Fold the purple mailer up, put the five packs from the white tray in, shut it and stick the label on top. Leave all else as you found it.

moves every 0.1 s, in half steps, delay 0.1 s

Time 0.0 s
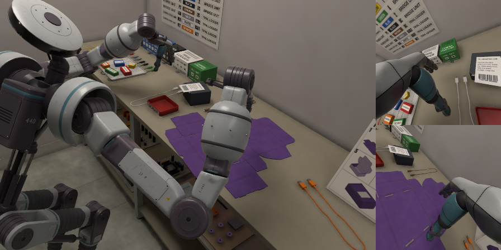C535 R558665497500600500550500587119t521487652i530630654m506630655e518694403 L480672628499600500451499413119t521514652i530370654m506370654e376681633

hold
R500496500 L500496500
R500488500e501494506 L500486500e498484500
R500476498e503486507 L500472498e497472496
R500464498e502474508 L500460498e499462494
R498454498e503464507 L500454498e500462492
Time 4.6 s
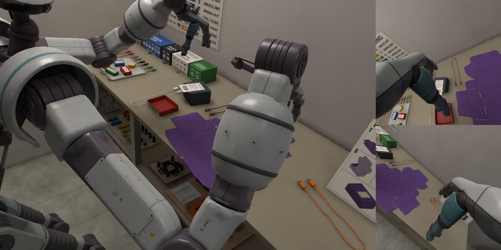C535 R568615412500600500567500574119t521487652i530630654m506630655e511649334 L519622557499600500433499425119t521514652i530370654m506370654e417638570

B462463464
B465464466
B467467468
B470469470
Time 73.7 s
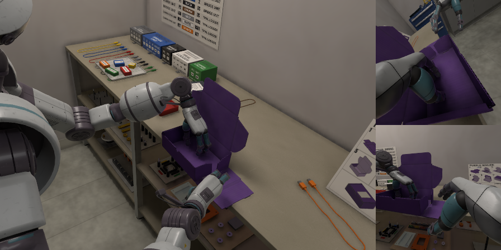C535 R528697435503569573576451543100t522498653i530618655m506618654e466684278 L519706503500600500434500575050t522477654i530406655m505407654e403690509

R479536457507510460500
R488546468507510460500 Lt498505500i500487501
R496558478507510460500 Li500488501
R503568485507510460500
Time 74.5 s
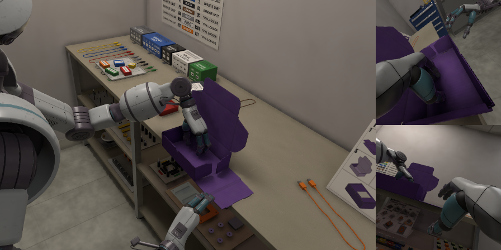C535 R524714422546546576540413528100t522498653i530618655m506618654e412705292 L519706503500600500434500575050t521478653i530406655m505407654e403690509

R507566497506508468500 Li501489500
R508550498504506477500
R506530501502504487500
hold
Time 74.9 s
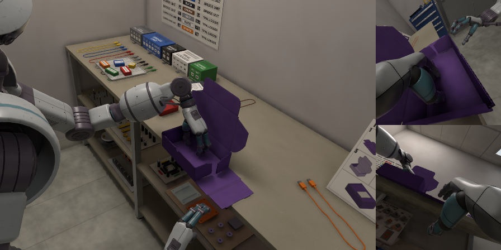C535 R525725421559530575520405523100t522498653i530618655m506618654e402712308 L519706503500600500434500575051t521477653i530406654m505407654e403690509

Lt499501500i500495501
Lt500496500i500501501m501501500
Lt500492499i500504500m501503500
R507506507 Li500504500
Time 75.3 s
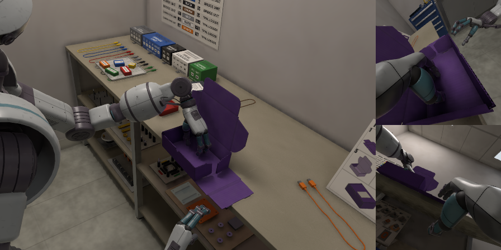C535 R526727421560529574518404522100t522498653i530618655m506618654e402713310 L520706503500600501433499575051t521478653i530406654m505407654e403690509

R516514517 Lm500501500
R526522530e520516531 Lt500493500
R532528541e528520539 Lt500494500i500503500
R535522546e534518540 Li500502500m500499500
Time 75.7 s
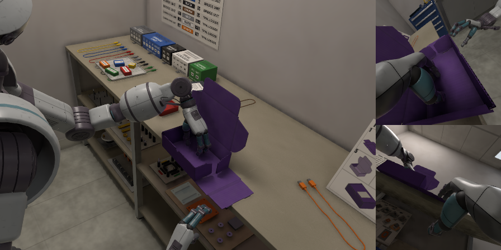C535 R528729423560529574518404522100t522498653i530618655m506618654e404714313 L520706503500600501433499575050t521478653i530406654m506409654e403690509

R535510544e534514530 Lt500495500
R529494535496500503500e528508517 Lt500496500i500501501m500498500
R518476519
R510458508493500505500
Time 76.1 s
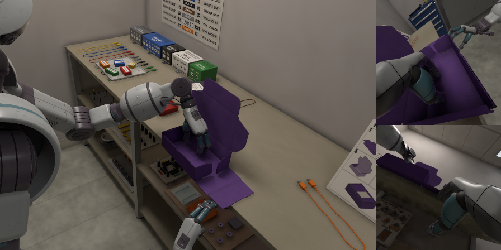C535 R534730431560529574519404522100t522498653i530618655m506618654e410717320 L520706503499600501433499575050t522478653i530406654m506409654e403690509

R509444506489500508500
R511436512486502513500
R512430520483506516500
R509424525479508518500
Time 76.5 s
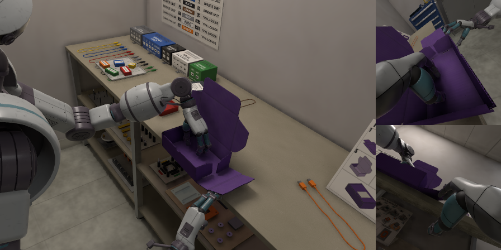C535 R535720433559537572524407528100t522498653i530618655m506617654e414715313 L520706503500600501433499575051t521479653i530407654m506408654e403690509

R502420530479510518500
R492420532479512518500
R479428537483516518500
R468432543485520515500i501502499
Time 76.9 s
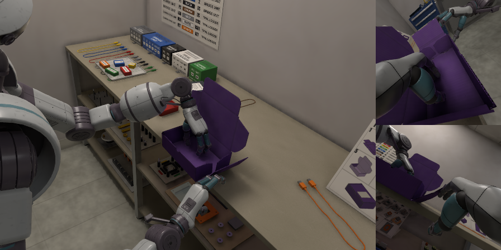C535 R535705437558553561537415539100t522498653i529617655m506618654e424713306 L520706503500600501433499575051t521479653i530407654m506408654e403690509

R462442548487522515500
R464448554488522512500e483534599
R469460559488522512500e488532606
R473470562490522512500e510524602
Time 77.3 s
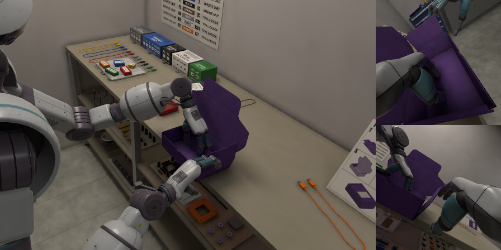C535 R527692445560565548551424540100t522498653i530619654m506618654e423718319 L520706503500600501433499575051t521478653i530407654m506408654e403690509

R480480565489520516500e542516590
R484488566489516518500e566510579
R493494567488512521500i500500501e580504578
R498502564486508523500e586500577
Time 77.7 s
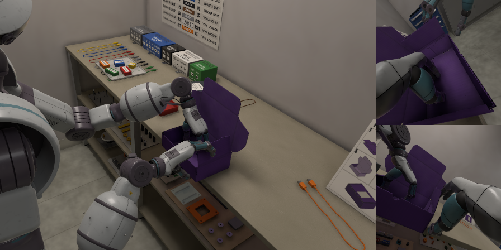C535 R522687456559573535564432536100t522498653i530619654m506618654e429721338 L520706503500600501433499575051t521478653i530407654m506408654e403690509

R509506559483502526500e599490570
R517512556481496530500i501499500e613482559
R522514549482492532500e631468544
R520520539480490534500e625464535
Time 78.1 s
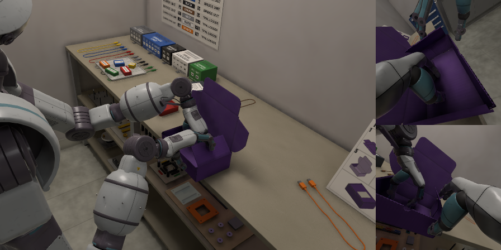C535 R522688467547585525575447540101t522498653i529619655m506618654e448720352 L520706503500600501433499575051t521478653i530407654m506408654e403690509

R517518527482490532500i501499500e590470535
R512514520485490525500e552480537
R507510513491494516500e521492524
R505506507
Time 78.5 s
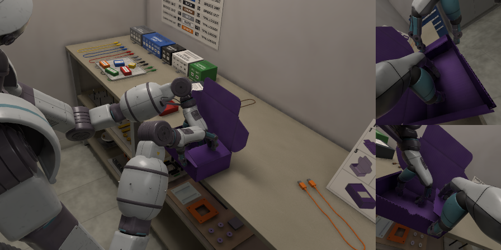C535 R523691472528595516581468549100t522498653i530618654m506618654e466714359 L520706503500600501433499575051t521478653i530407654m506408654e403690509

hold
hold
R510506508495496507500
R514508511490492512500
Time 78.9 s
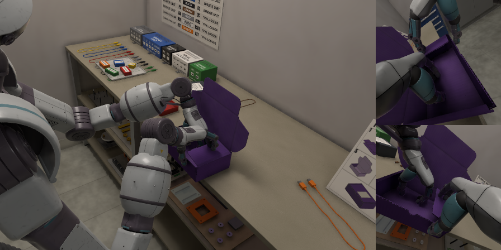C535 R523691472525596516581470550100t522498653i530618654m506618654e467714360 L520706503500600501433499575051t521478653i530407654m506408654e403690509

R516518511487488517500i501499501
R514530508485486519500
R511534506489488518500i499500500
R511530504491490514500t499502501
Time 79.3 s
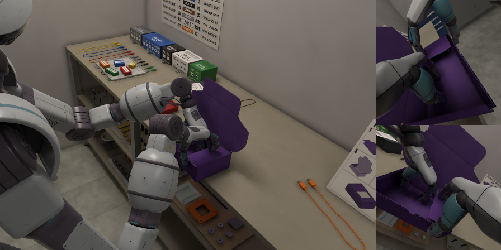C535 R525693473515598510580482558101t522496653i531618655m505618654e472712363 L520706503500600501433499575051t521478653i530407654m506408654e403690509

R509524502494494509500
Rt499502501m500499501
Rt500503500
Ri500499500
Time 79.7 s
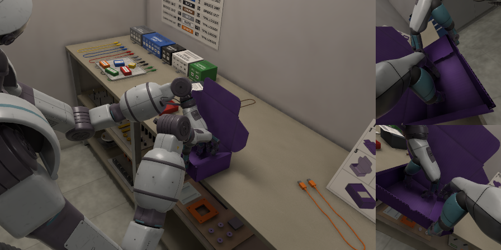C535 R525696473509599506578489562102t521496653i529618655m506619654e473711364 L520706503500600501433499575051t521478653i530407654m506408654e403690509

Rt500506501i500496501m500497500
R507514503495498507500t500509501i500494501m500496500
R507524503489492514500t500507501i500497500 L499542504
R508536500487488517500t500505501
